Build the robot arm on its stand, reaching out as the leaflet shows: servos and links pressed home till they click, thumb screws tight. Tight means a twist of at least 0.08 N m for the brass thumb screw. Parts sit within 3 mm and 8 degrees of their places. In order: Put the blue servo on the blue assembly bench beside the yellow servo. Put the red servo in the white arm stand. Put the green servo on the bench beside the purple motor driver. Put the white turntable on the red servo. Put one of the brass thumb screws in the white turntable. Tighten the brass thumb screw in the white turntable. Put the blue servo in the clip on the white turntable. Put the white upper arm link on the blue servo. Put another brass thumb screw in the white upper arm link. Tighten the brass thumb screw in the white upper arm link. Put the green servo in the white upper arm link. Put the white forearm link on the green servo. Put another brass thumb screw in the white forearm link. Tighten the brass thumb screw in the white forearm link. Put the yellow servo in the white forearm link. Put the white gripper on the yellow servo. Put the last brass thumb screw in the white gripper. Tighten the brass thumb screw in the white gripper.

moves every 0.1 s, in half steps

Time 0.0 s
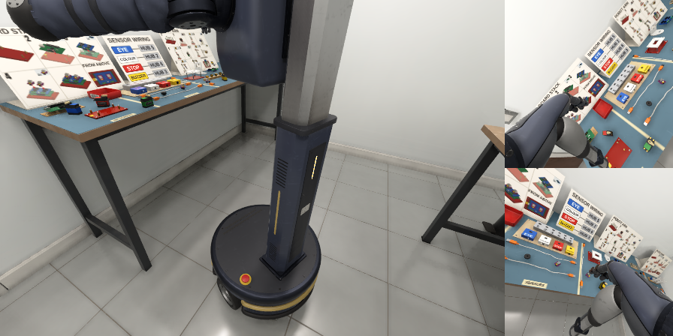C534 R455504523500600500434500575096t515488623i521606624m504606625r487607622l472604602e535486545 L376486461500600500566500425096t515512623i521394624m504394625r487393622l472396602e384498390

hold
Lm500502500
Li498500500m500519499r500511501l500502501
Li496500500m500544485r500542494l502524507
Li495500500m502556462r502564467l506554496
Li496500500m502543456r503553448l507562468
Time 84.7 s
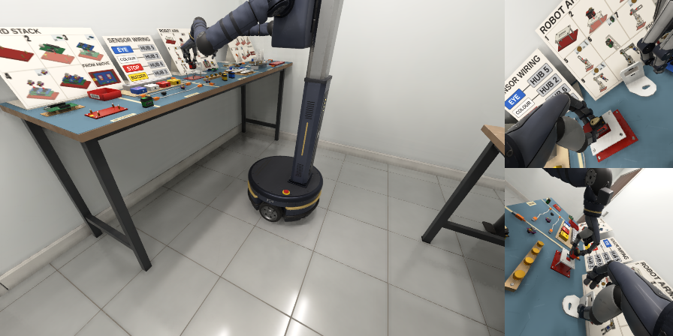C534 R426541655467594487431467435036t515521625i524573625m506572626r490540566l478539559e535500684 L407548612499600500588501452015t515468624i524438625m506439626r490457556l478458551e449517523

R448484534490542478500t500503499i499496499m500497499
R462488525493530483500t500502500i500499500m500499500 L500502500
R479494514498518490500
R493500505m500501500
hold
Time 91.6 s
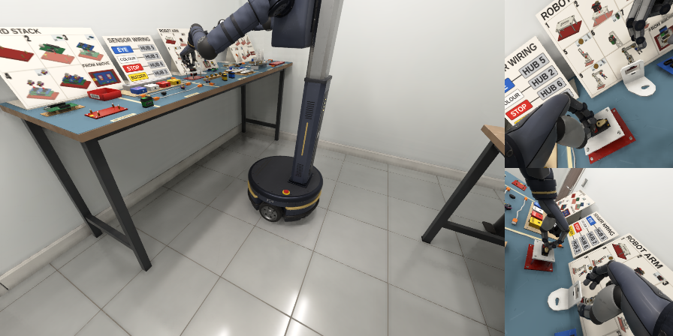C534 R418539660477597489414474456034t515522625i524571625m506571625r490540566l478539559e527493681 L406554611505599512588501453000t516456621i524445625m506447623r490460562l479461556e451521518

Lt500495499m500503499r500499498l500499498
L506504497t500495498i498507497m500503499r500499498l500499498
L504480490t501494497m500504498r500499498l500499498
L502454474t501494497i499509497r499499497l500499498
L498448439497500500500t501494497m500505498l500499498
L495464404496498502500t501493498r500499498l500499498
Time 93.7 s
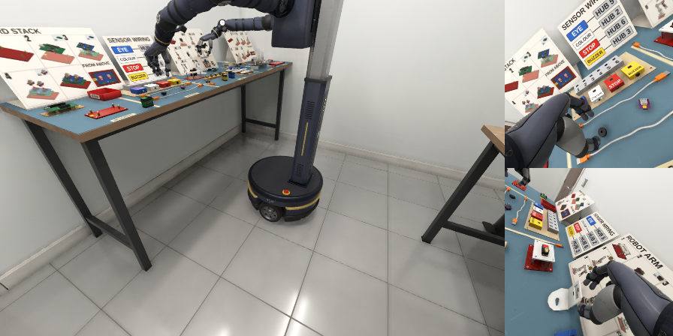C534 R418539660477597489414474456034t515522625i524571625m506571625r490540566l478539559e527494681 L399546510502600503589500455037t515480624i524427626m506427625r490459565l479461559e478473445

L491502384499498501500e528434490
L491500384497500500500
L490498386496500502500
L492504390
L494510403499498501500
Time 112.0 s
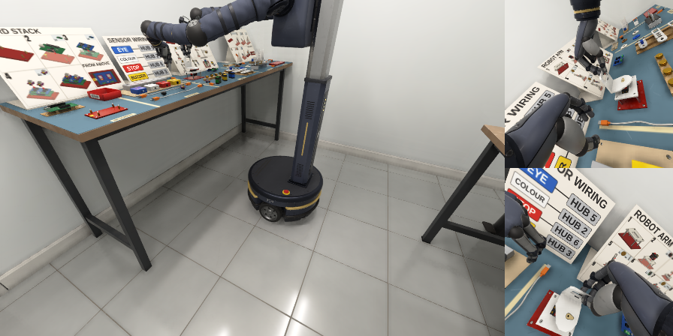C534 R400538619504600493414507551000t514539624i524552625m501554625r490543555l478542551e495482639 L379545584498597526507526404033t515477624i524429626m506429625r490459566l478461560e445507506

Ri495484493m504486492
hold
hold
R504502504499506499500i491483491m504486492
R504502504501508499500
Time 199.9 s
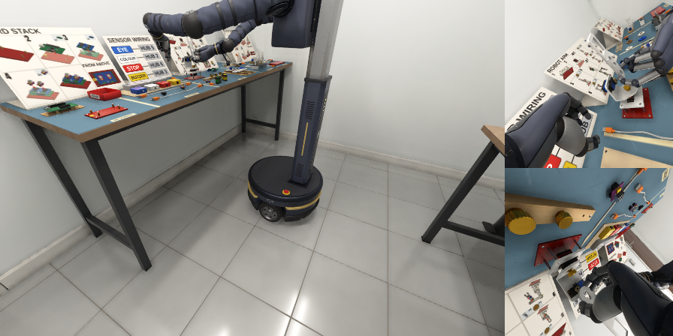C534 R411540614413503549457541420026t515526624i524567625m506567625r490542556l478542551e507487663 L381538587497597526511526404019t515477624i515429625m506457574r491460566l478461559e443500501

R488516505
R496510504
R497506503
hold
R500502500
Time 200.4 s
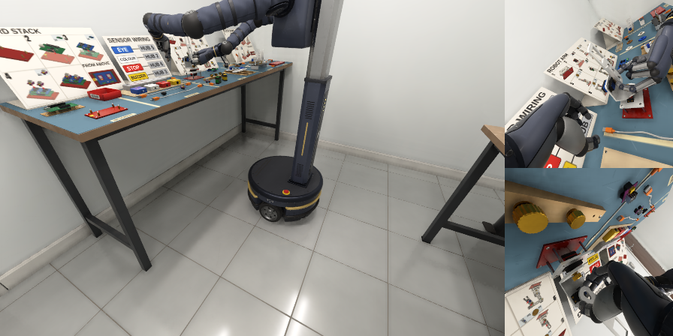C534 R409542615412502547458543420026t515526624i524567625m506567625r490542556l478542551e507489662 L381538587497597526511526404019t515477624i515429625m506457574r491460566l478461559e443500501

hold
hold
hold
hold
R496502502497500503500
R493502505493498505500
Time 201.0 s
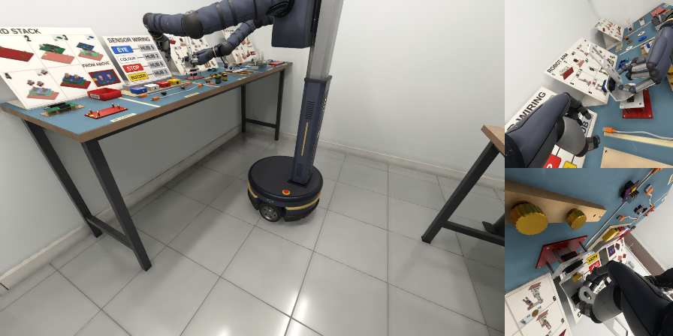C534 R408543615412502547458541419026t515526624i524567625m506567625r490542556l478542551e507490662 L381538587497597526511526404019t515477624i515429625m506457574r491460566l478461559e443500501

R493502507494498503500
R495500506
R494500503
R496500502
R496500502
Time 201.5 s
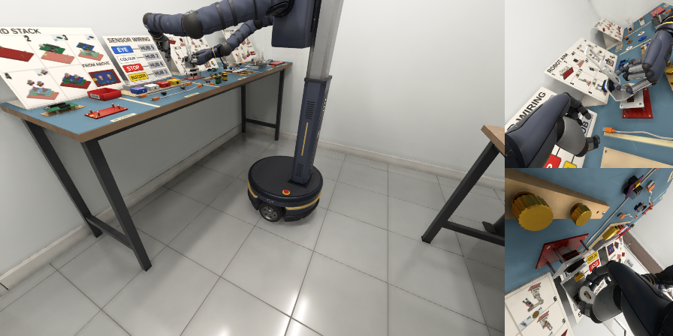C534 R407543616411502546458539418026t515526624i524567625m506567625r490542556l478542551e508492662 L381538587497597526511526404019t515477624i515429625m506457574r491460566l478461559e443500501

hold
hold
hold
R500500500502500504500
R499500501503498506500
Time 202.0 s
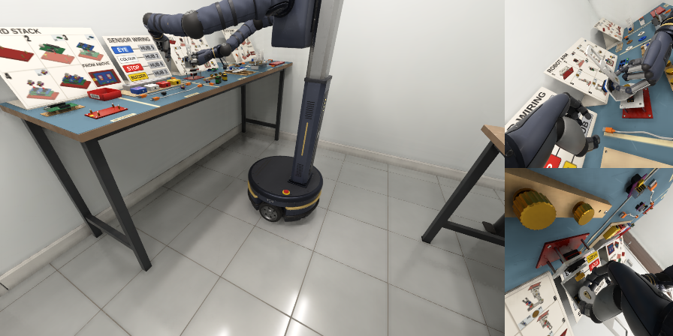C534 R406543616411500546457539418026t515526624i524567625m506567625r490542556l478542551e508492662 L381538587497597526511526404019t515477624i515429625m506457574r491460566l478461559e443500501

R499500501502498504500t500515496m501493498r500501500
R499500501
hold
R497500503
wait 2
R499500501t500508499i499496499m500496499
Rt501500500i500499500m500499500
Rt500498500i500502500m500501500
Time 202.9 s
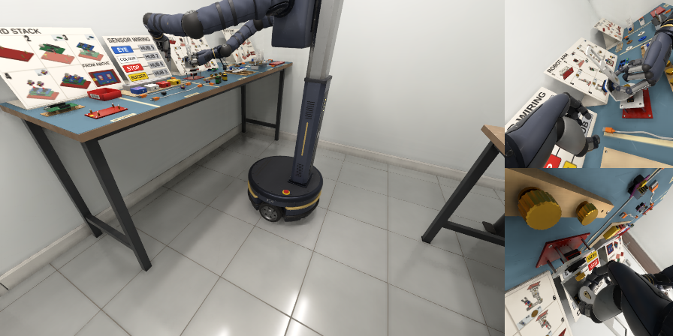C534 R406543616411499546457539418028t514524625i524568625m507567625r490543556l478542551e508494662 L381538587497597526511526404019t515477624i515429625m506457574r491460566l478461559e443500501

Rt500498500i500503500m500503500
Rt500497500i500504500m500504500
Rt500494500i500506500m500508500r500499502l500499501
Rm500508501r500498504l501497503
Rt501497500m499509501r500499503l501498505
Rr500499506
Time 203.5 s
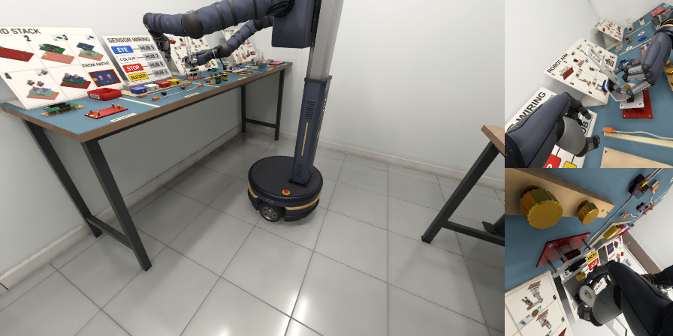C534 R406543616411499546457539418040t514519624i524575625m507573625r490541559l478540553e508493662 L381537587497597526511526404019t515477624i515429625m506457574r491460566l478461559e443500501

Rm499506501l500500502
R506500497r500499505l500501503
R516498488 L499500499500498500500
R522498485500500497500t500509500i500492500m500491500r500500502l501500503
R518498489498500493500t500512500i500488500m501488500r500500501
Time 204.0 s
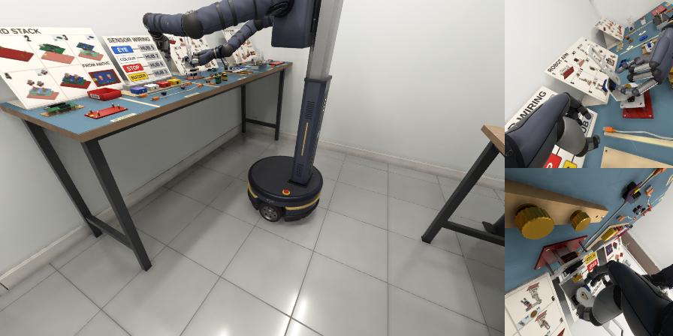C534 R409543614411499546458539418041t515520625i524574625m506578626r490540565l479540558e509493663 L381538587497597526512526404019t515477624i515429625m506457574r491460566l478461559e443500500

R510498495t500512500i500488500m501487500 L501498501
R504498498t500511500i500489500m500487500
R500500500499500499500t500503500i500494500m500492500
R499500501t500504500i500495500m500494500
R497500503t500502499i500498499m500498499
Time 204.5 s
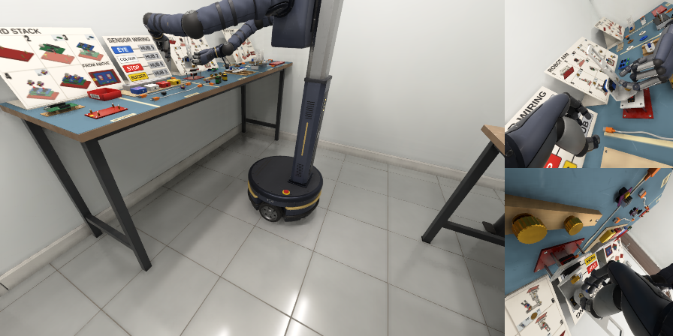C534 R410543614411503546459539418011t515533625i524559626m506561626r490540566l479539559e509492664 L381537587497597526512526404019t515477624i515429625m506457574r491460566l478461559e443500500

R494500503t500508498i499496499m500496498r500500498l500500499
R492500503t500502499i500499499m500498499r501500500l500500501
R492498503t500506498i499497499m500496499r500500499l500500499e494494495
Rt501509497i499495498m499495498r500500497l500500498
R499500501t501511496i499494498m499494497l501500497
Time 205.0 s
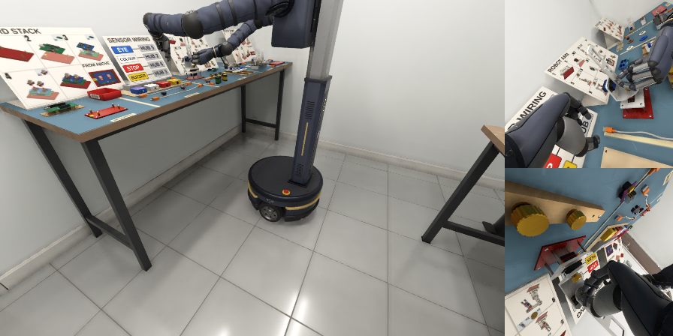C534 R408543615411502546459539418001t515540623i523555624m506556624r490540565l479539559e508491663 L381537587496597526512526404019t515477624i515429625m506457574r491460566l478461559e443500500

Rt501507497m500496498r500500497
Rt500494502i501503501m501503502r500500503l500500502
Rt499492503i501504502m501505503r500500502
hold
Ri500502501m500502501r500500502l500500501
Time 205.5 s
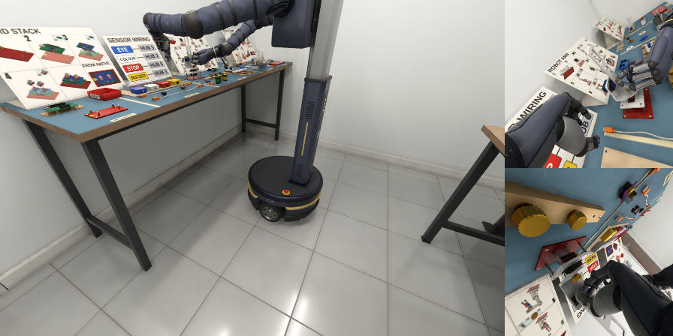C534 R408543615411503545459539418003t515539623i524557625m507557625r490540565l479539559e508491663 L381537587496597526512526404019t515477624i515429625m506457574r491460566l478461559e443500500

Rt500497501
Rt500497501
R496500504t500497501
R494500503t500497501
Rt500497501
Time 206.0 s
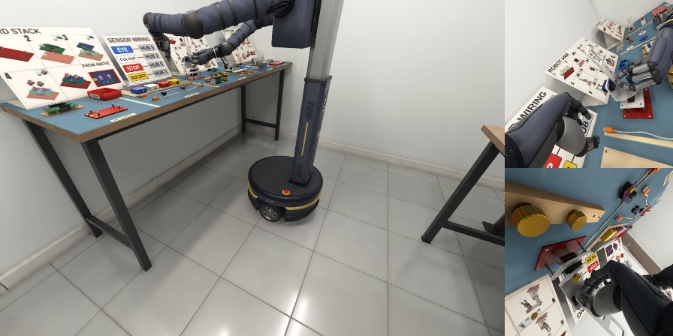C534 R408543615411502545459539418005t515537624i524557625m507557625r490540566l479539559e508491663 L381537587496597526512526404019t515477624i515429625m506457574r491460566l478461559e443500500

R496500504
Rt500497501
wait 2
R495500506t500496501
R492500506
R490500508
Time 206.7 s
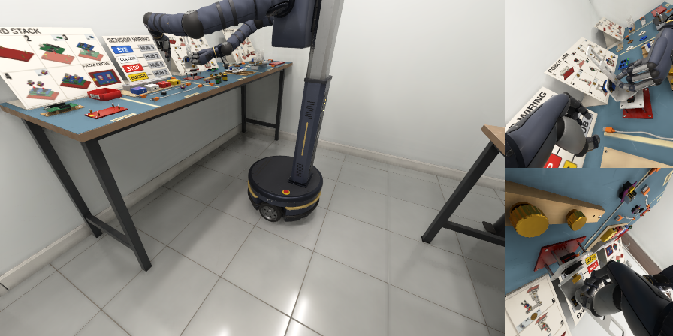C534 R408543614411503545459539418006t515537624i524557625m507557625r490540566l479539559e508491663 L381537586496597526512526404019t515477624i515429625m506457574r491460566l478461559e443500500

L499502501
R489500509
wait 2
R507488507491506498500t500496501
R523476505478512494500
R527480506464520489500t500499500
